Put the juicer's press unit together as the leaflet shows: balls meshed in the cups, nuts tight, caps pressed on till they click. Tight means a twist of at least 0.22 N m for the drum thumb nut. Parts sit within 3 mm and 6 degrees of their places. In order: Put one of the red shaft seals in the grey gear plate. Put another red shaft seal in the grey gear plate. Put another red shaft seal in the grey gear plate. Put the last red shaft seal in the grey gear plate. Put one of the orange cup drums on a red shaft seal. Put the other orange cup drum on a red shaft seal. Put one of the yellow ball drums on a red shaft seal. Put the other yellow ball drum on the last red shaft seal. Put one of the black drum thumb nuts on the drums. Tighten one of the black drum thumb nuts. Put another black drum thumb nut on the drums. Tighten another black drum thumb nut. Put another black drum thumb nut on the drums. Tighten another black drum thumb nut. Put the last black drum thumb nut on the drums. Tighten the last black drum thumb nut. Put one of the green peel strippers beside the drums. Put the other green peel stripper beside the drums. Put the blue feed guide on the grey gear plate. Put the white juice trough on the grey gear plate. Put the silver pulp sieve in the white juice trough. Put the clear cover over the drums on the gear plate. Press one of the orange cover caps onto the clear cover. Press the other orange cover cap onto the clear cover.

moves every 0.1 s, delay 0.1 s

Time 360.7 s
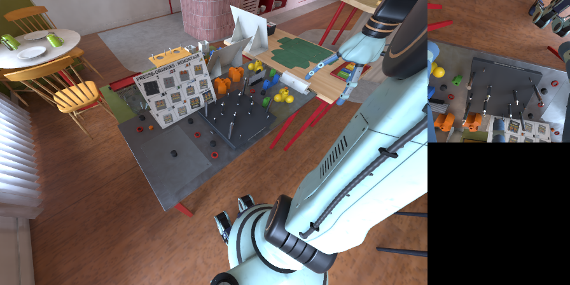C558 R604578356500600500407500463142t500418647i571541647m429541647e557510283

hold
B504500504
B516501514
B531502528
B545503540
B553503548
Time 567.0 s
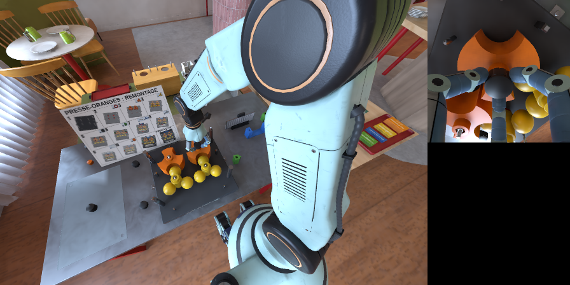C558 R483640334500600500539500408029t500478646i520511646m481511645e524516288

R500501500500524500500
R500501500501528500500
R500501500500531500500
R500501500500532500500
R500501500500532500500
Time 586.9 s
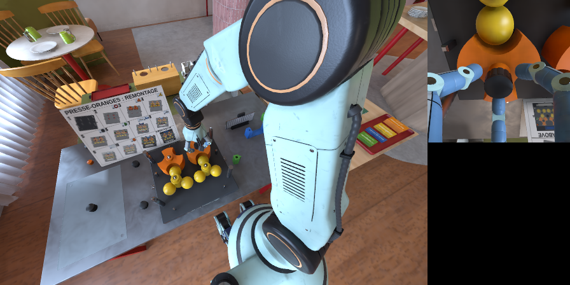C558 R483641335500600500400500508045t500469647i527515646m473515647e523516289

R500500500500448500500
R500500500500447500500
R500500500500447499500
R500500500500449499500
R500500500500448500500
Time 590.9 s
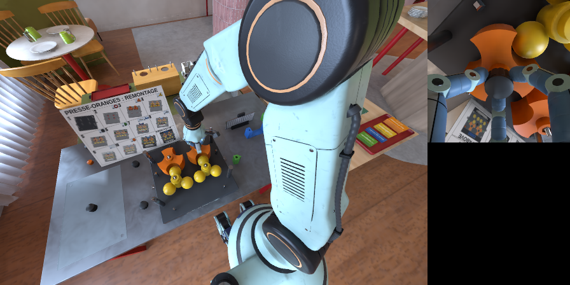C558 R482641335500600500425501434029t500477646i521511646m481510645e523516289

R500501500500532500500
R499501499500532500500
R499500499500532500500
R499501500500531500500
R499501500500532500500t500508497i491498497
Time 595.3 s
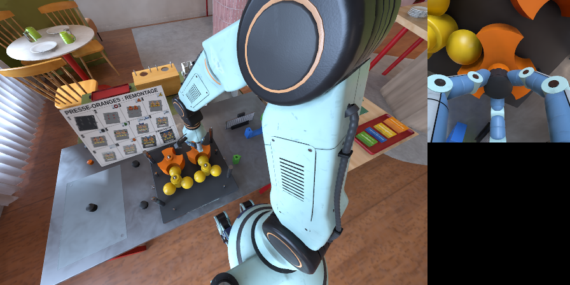C558 R482641335501600500462500593020t500481645i515509644m484508644e523517289

Ri480488488m523488487
Rt500517492i481488488m522488487
Rt500516493i481488488m522488488
Rt500514494i483489489m520488489
Rt500513495i483490490m519489490
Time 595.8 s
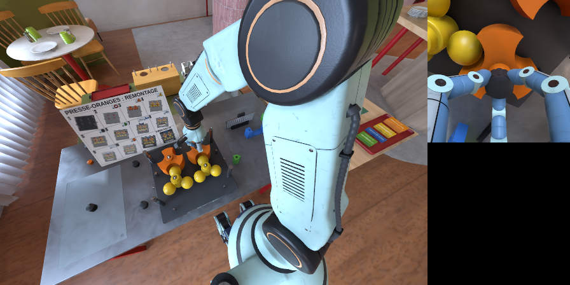C558 R482640334501600500463500593021t500482644i516510645m484510645e523516289

Rt500510496i487493494m514492493
hold
R500503501t500510496i488493494
R499504501t500509496i489494495m512493494
Rt500508497i491495496m511494495
hold
Rt500510497i489494495m513493494
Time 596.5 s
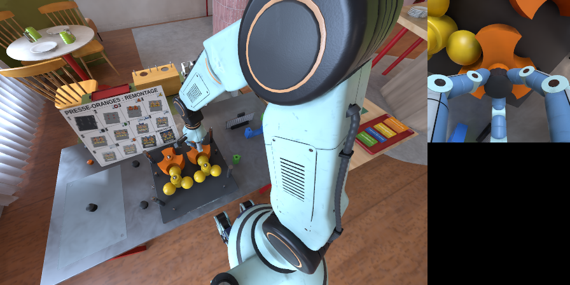C558 R482640335500600500463500593022t500480645i516509645m484510645e523516289

Rt500510496
R499500500
hold
hold
hold
R500500500
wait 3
Rt500507498i493496497m509495496
Rt500502499i498499499m503498499
Rt500499500i501501500m499501500
Rt500497500i503502500m497502500
Rt500495500i505503500m495503500
Rt500489500i509505501m490505500
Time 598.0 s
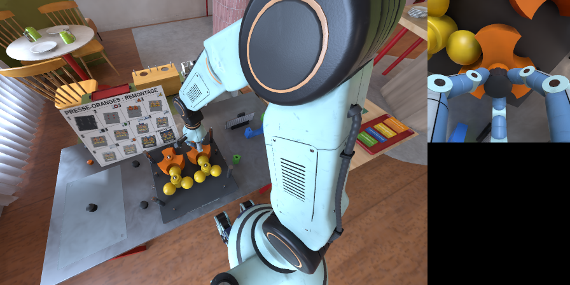C558 R482640335501600500463500593025t500479646i517510645m482511646e523516289

Rt500492500m492504500
Rt500495501m495503501
hold
Ri502501501
hold
R500502500
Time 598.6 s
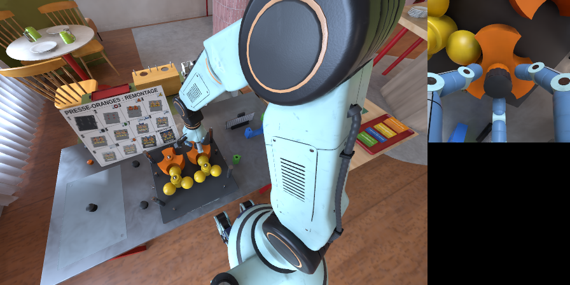C558 R482640335501600500463500593045t500469647i526515646m473516647e523516289

hold
R500502501
hold
R500500500
hold
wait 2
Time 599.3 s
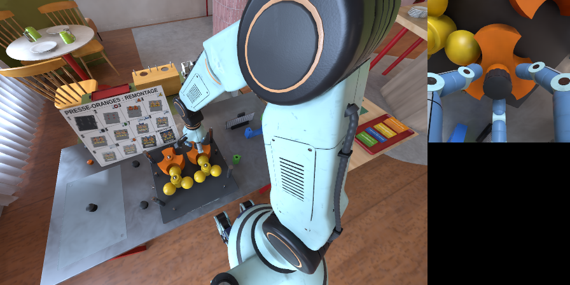C558 R482641335501600500463500593045t500469647i527516647m474516647e523517289

R500499500
hold
R501499500
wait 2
Rt500502500i498499500m501499500
Rt500506500i495497500m505497500
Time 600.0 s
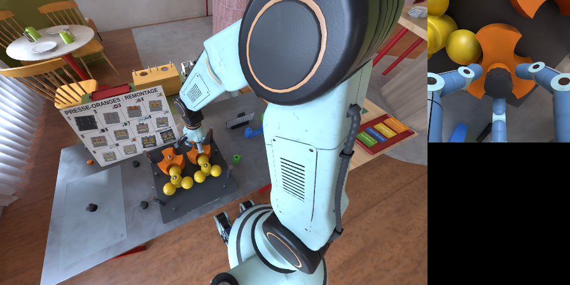C558 R483641335501600500463500593045t500469647i527516647m474516647e523516289

hold
Rt500505500i495497500m505497500
Rt500503499i497498499m503498499
Rt500508497i490494496m509494496
Rt500501500i499499500m501499500
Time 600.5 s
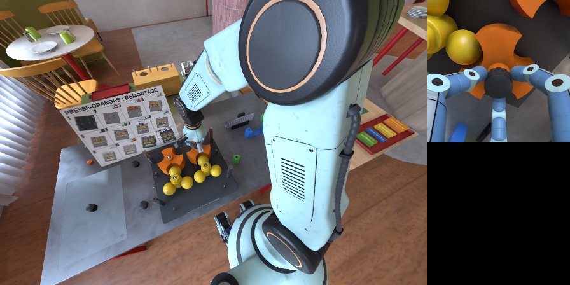C558 R483641335501600500463500593032t500476647i521512647m479512646e523516289

Rt500501500i499499500
Rt500505498i494496497m505497498
Rt500510496i488493495m511494495
Rt500507497i491495496m508495496
Ri493496497m506496497
Rt500506498
hold
Rt500511495i487492493m513493494
Rt500518492i479487488m521488489
Rt500519491i477487486m522487487
Rt500519491i477486486
Ri477487487
Ri478487487
Rt500518491m520488488
R500500500500501500500
R500500500500503500500t500518492i479488488
R500499500500504500500
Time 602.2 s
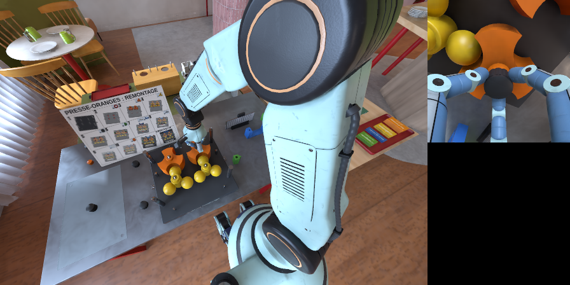C558 R483641335501600500464500593027t500478646i519511646m482511645e523516289

R500499500500504500500
R500499500500504500500t500518491i477488487m520487488
R500499500500504500500
R499499500500504500500
R499500500500504500500
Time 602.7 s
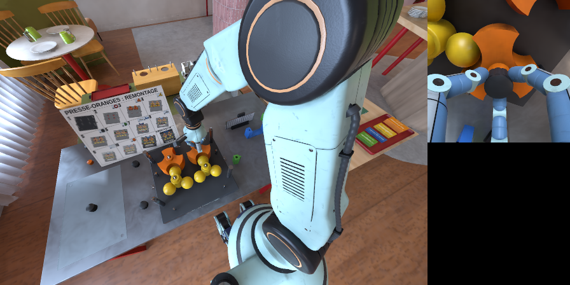C558 R483641335501600500471500596027t500478646i519510646m483511645e523516289

R499500500500504500500i477489488m518486489
hold
hold
R499500500500502500500
R499500500500504500500i476491488m517484489
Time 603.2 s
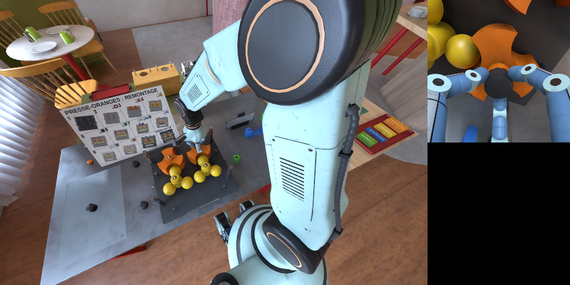C558 R483641335501600500475500597027t500478646i520509646m483512645e523517289

R499499500500504500500
R499499500500504500500
hold
R499500500500502500500
Rt500517492i476492487m516483489
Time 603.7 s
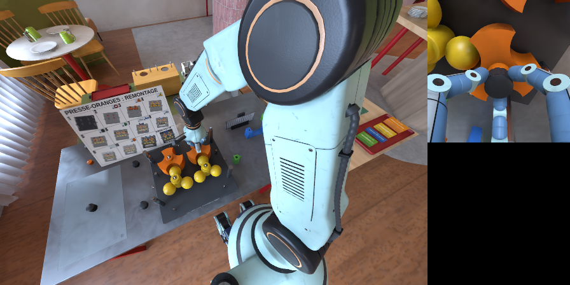C558 R483641335501600500479500598027t500478646i520509646m483512645e523517289

hold
hold
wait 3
Ri475493488m516482489
hold
hold
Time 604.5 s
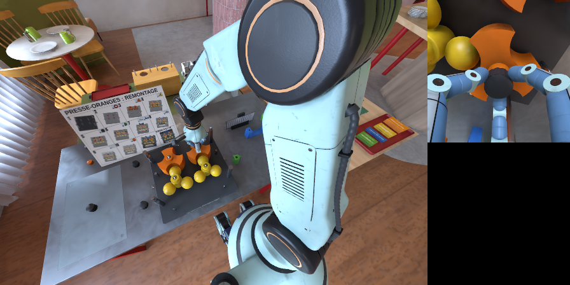C558 R483641335501600500480500598027t500478646i520510646m483511645e523517289

Rt500509496i487496494m509491495
Rt500499500i500499500m501500500
Rt500498500i502501500m498501500
Rt500496500i503502500m497502500
Rt500491500i508506500m490505500
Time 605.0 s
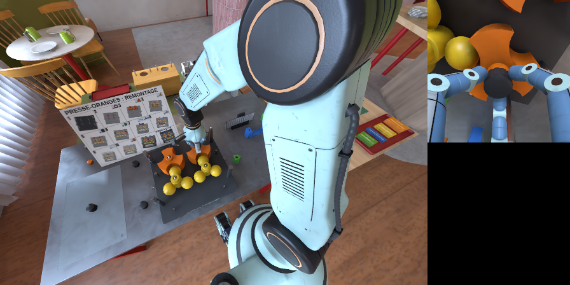C558 R482641335501600500480500598031t500475646i521510646m481513646e523517289

Rt500490500i508506500m489505500
Rt500493500m492504500
Rt500498500m496501500
hold
Ri500501501
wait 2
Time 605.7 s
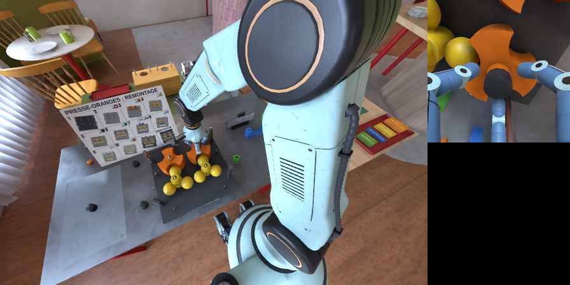C558 R482641335501600500481500598052t500466646i530517646m471517646e523517289

R500493500
R500485499500499500500
R499478497500494501500
R497475496500488501500
R494474493500479500500
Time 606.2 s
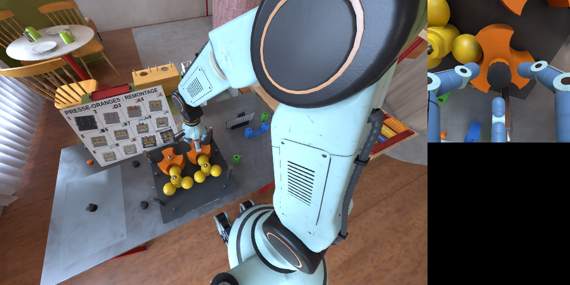C558 R482633334500600500474500597052t500466646i529517647m471517646e526514286

R492476490500472500500
R490481489500468500500
R488486488500467500500
R484491485499467500500
R482495483499468500500
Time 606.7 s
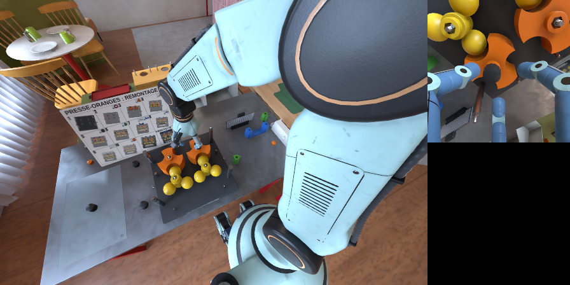C558 R477623328500600500427500569052t500466646i529517647m471517646e529511279

R480498482500468500500
R479500481500467500500
R479500481499467500500
R479500481499468500500
R479500481500468500500
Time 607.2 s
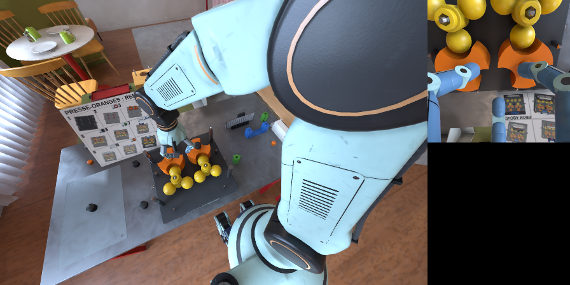C558 R466622318500600500401500513052t500466646i529517647m471517646e526511278

R480500481500468501500
R480500480500468501500
R480500479500467500500
R480500480499468500500
R480500481499468500500
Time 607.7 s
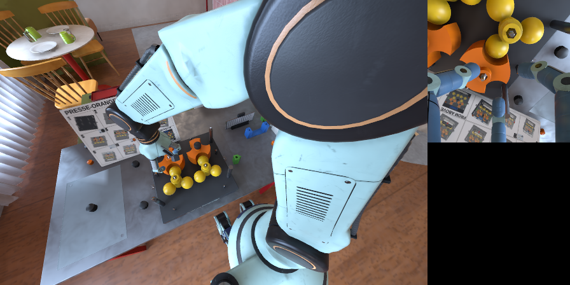C558 R454622307500600500411501454052t500466646i529517647m471517646e521512276

R480499482500467500500
R480499482500467500500
R480500481499468501500
R480500480499468501500
R480501481500468500500
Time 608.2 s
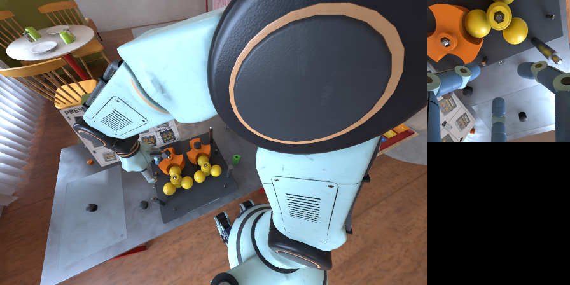C558 R443622297500600500455500411052t500466646i529517647m471517646e515514275

R480501481500468500500
R480501480500468500500
R480501479500467501500
R480503480499468501500
R481506481499468500500
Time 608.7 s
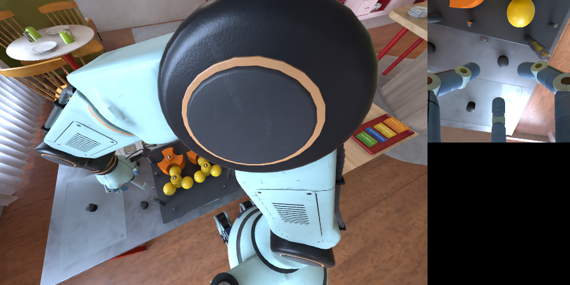C558 R432622286500600500516500401052t500466646i529517647m471517646e507517273

R481513481500468500500
R483520483500470501500
R489531487500475501500
R495540491500481500500
R498545494500489500500
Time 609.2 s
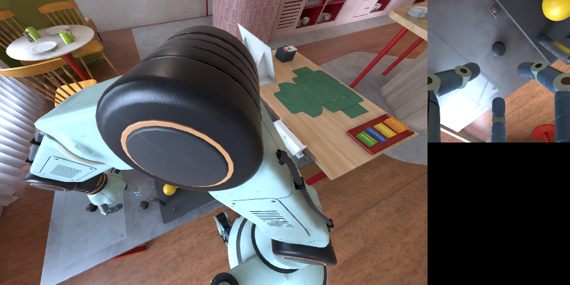C558 R424634277501600500565500424051t500466646i529517647m471517646e497523271

R500545497
R501538499
R502532500500500501500
R501525500
R500517500
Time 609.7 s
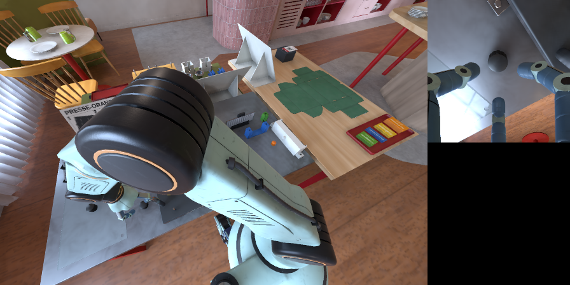C558 R424655276501600500570500428051t500466646i529517647m471517646e487531272

R499509500
hold
hold
hold
R500501500
R500503500
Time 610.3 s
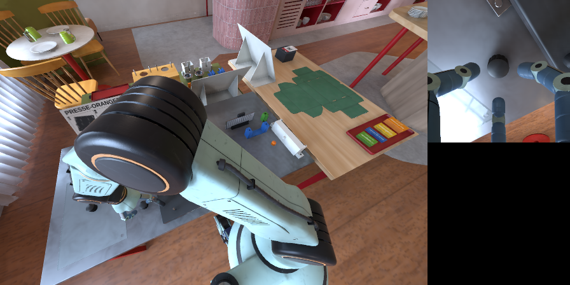C558 R424659276500600500570500428051t500466646i529517647m471517646e484534272

R500505501
R499507501
R499510500
R500512500
R500512501
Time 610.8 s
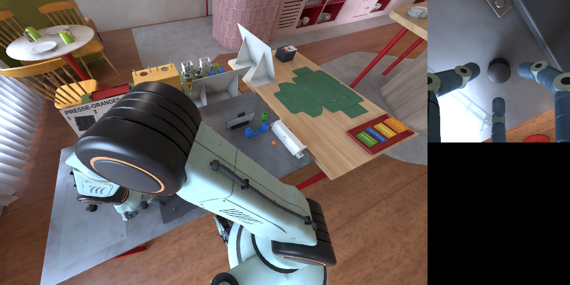C558 R423663276500600500570500428051t500466646i529517647m471517646e483536273

R499511501
R500510501
R501509500
R501506500
R500504500
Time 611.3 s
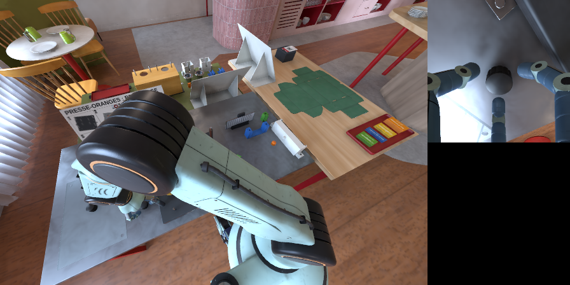C558 R423668277500600500569500428051t500466646i529517647m471517646e480539273

hold
R500501500
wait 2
Rt500505501i494497500m504498501
Rt500502500i496498499m502499500
Rt500511496i484491494m515492495
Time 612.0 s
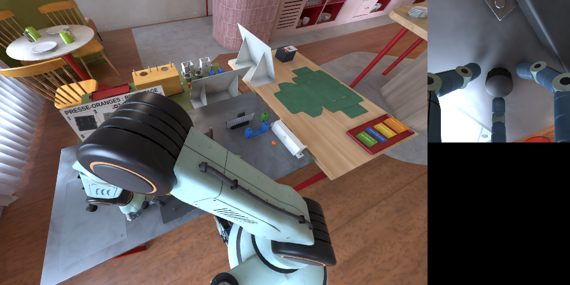C558 R423669277500600500569500428047t500469647i527516647m472516647e479540273

Rt500505500i495497500m504498500
Rt500503501m502499501
Rt500500502i505503502m495503502
Rt500503499i496497499m504497499
Rt500515494i481489490m519489491
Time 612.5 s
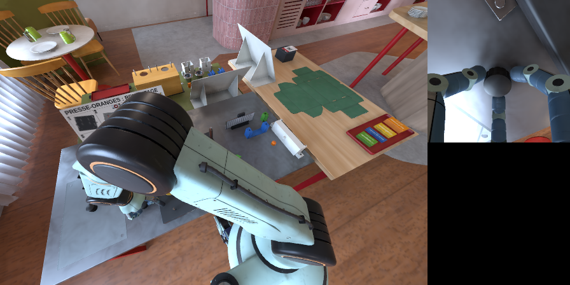C558 R423669277500600500569500428036t500474647i522513646m476514646e479540273

Rt500504499i495497499m505497499
Rt500513495i485492492m515492493
Rt500522489i475486483m526486484
Rt500521489
Rt500518492i478487487m522487487
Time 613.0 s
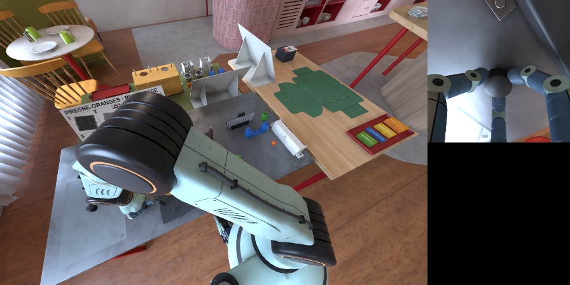C558 R423669277500600500569500428027t500479645i517510645m480511645e479540273

R500499500t500515493i481489489m520489489
R500493500i482489490m519489490
R500486500t500514493i483489490m518489490
R500478500t500514494i483490491
R500471500m518490491
R500463500
